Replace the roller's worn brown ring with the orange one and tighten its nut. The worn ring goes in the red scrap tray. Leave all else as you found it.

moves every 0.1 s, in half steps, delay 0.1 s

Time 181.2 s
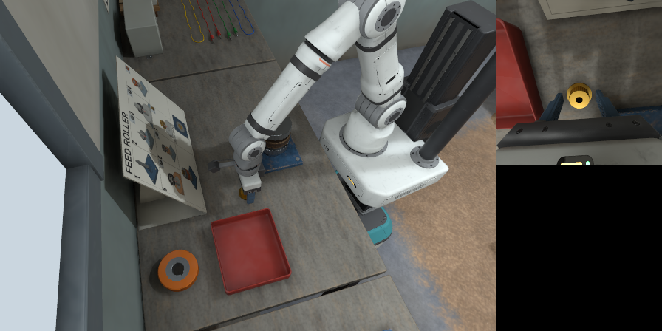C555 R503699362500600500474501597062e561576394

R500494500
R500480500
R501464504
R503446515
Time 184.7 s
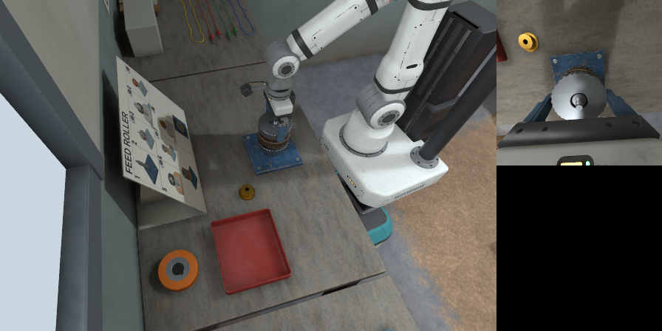C555 R523670401500600499475501597099e601563417

R502430498
R510434490
R522448478
R540472459
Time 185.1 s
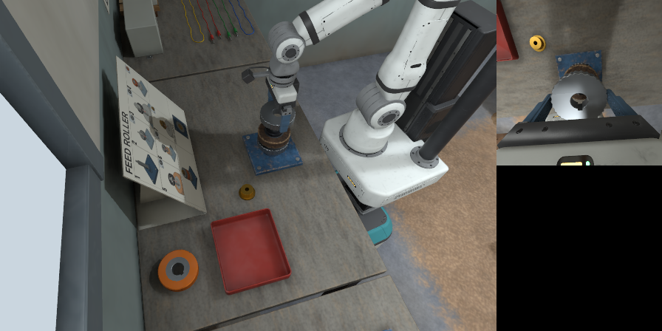C555 R525658400500600499475501597099e607563418

R552490440
R557510425
R556528419
R548540417
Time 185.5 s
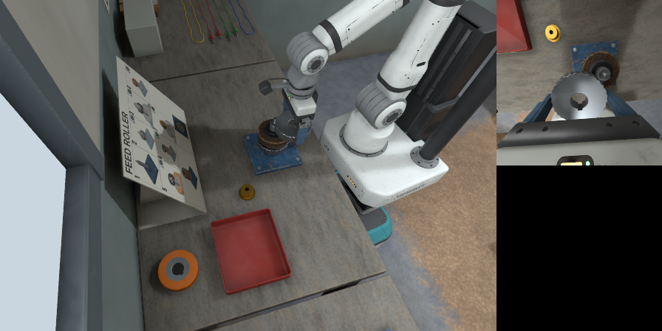C555 R536659386500600500475500597099e613563421

R542548418
R537554419
R535560421
R537562423
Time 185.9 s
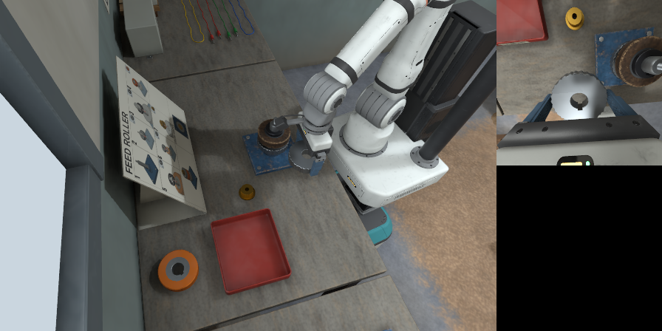C555 R544671369500600500475500597099e607563419

R537560423
R537556421
R535552423
R528548436
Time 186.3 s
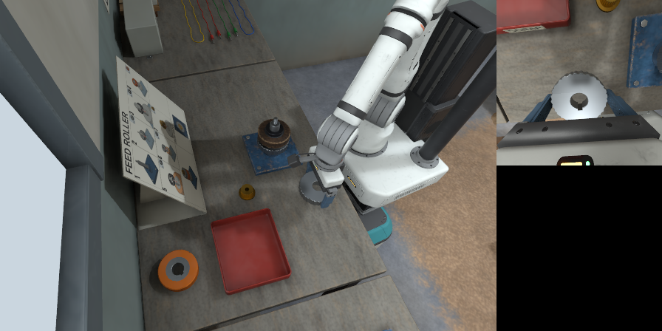C555 R552685353500600500475500597099e596564408

R519546453
R509542475
R501538492
R500528500
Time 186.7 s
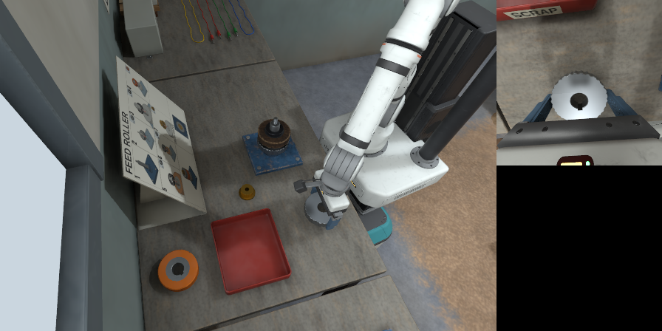C555 R555696344500600499475500597099e589566396

R500516502
R502504500
hold
hold
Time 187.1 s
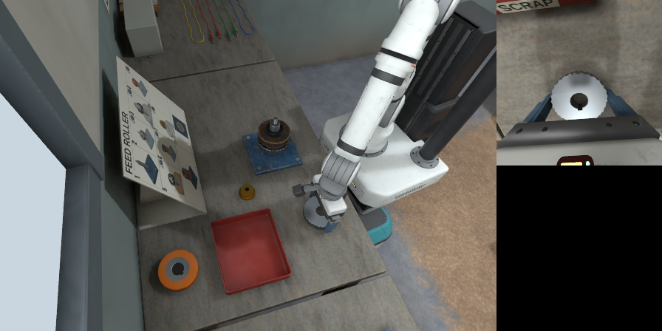C555 R555700344500600499475501597099e587568392

hold
R500496502
R500498502
hold
hold
R500492500
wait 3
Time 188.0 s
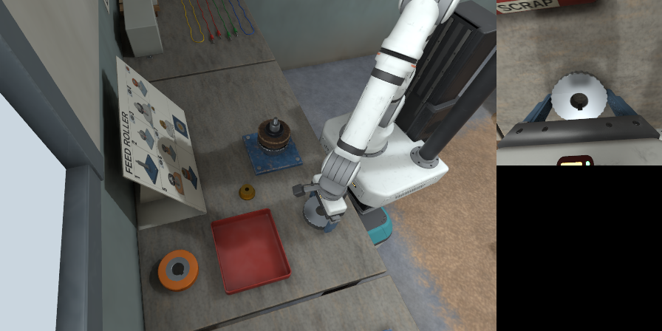C555 R555700344500600499475501597099e587568392

R500500500500500500514
hold
hold
hold
hold
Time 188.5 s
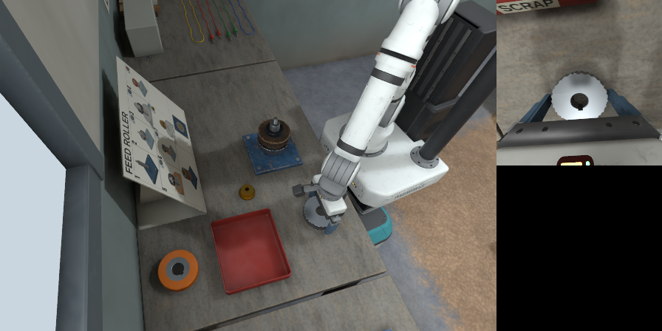C555 R555700344500600499475501597110e587568392

R502490500
R502478500
R501462506
R497450514500500500466
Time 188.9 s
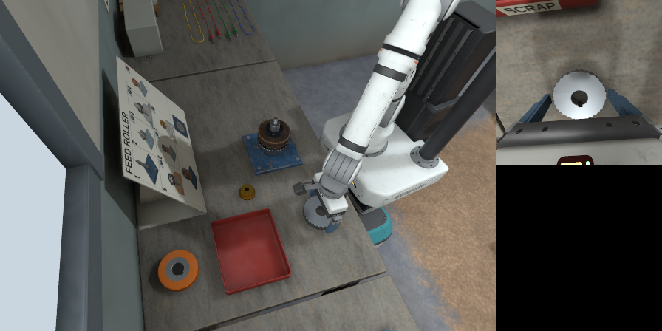C555 R555697344500600499475501597110e588567393

R488444532
R480446555
R470448574
R466446585
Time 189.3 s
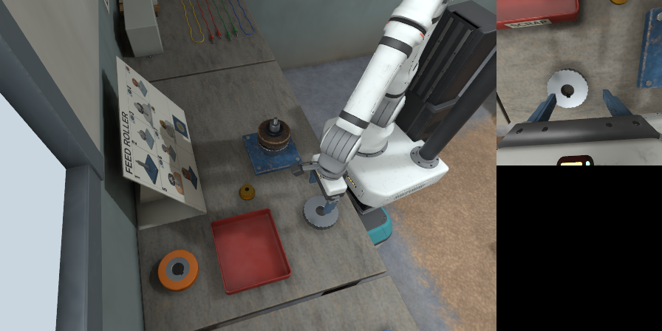C555 R552685353500600499475501597085e594564405

R463442589
R463440591
R467440591
R469442590
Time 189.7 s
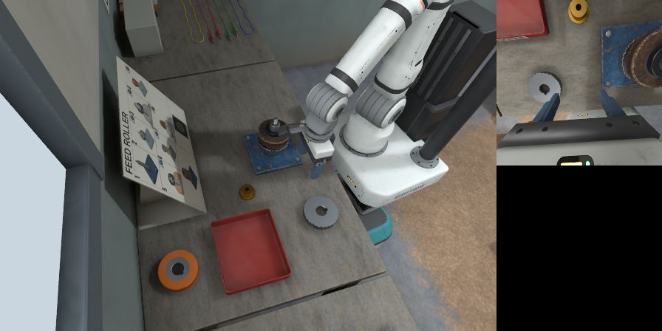C555 R545673372500600498475502597076e604563418

R466446587
R458448586
R445454579
R434462571
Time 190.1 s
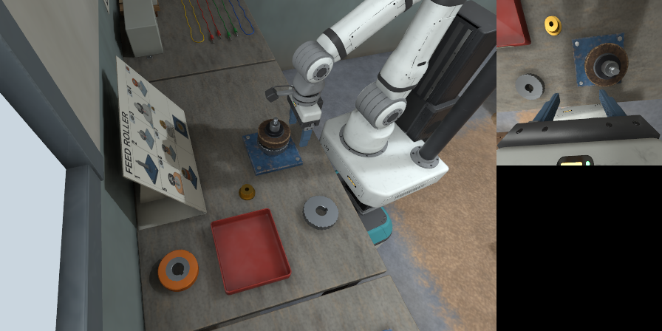C555 R537662390500600498475502597076e614564422

R435480555
R446498539
R465524522
R482548511
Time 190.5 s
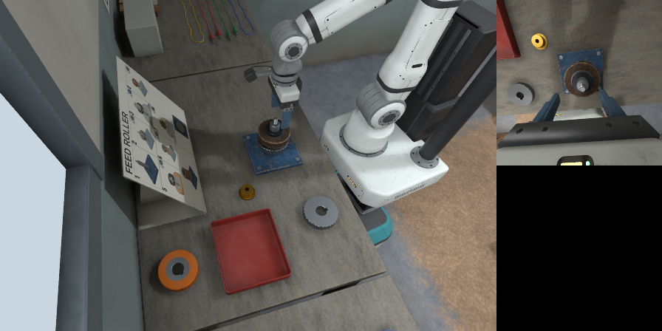C555 R525659400500600499475501597076e609563418

R495558505
R500556502
R500546500
R500536498
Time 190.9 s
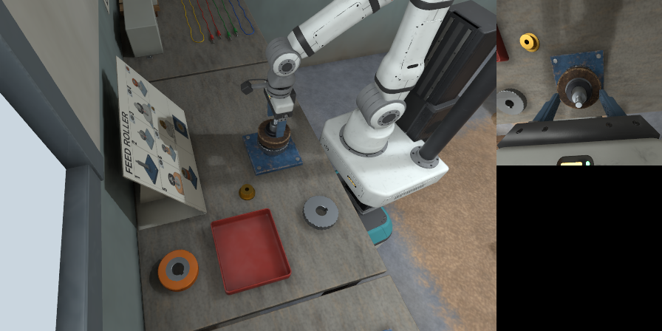C555 R524670401500600499475501597076e602563417

R500522498
hold
hold
R500498500500500500464
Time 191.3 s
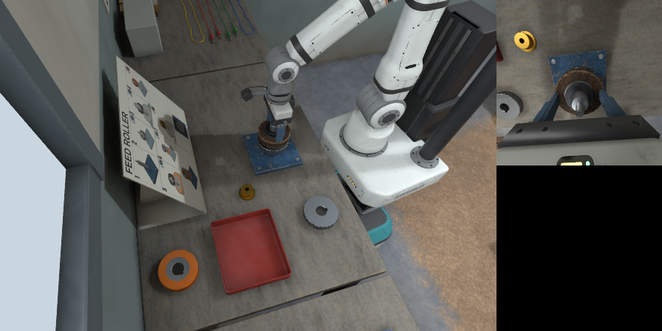C555 R524674401500600499475501597076e598563416

hold
hold
hold
hold
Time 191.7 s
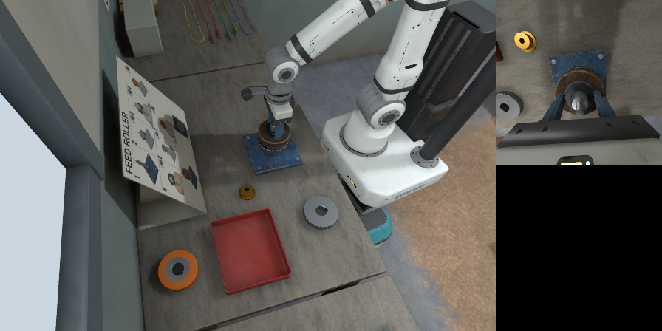C555 R524674401500600499475501597054e598563416

hold
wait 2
R500484500
R500468500
R502454498
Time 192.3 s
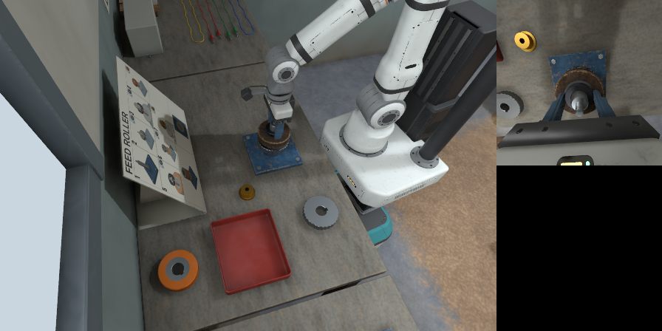C555 R524673401500600499475501597053e599563416

R502450498
R501444496
R497444493
R488460479
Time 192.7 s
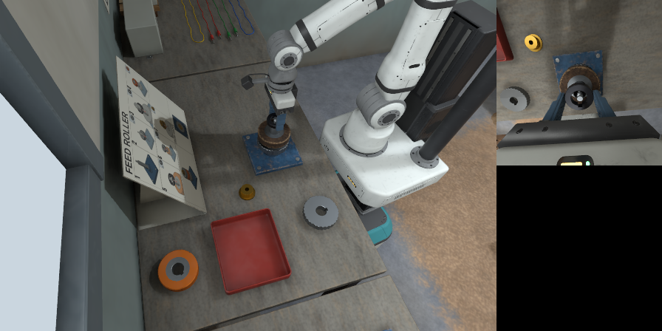C555 R524663401500600499475501597053e605563417

R479482458
R478510433
R483532417
R496550412
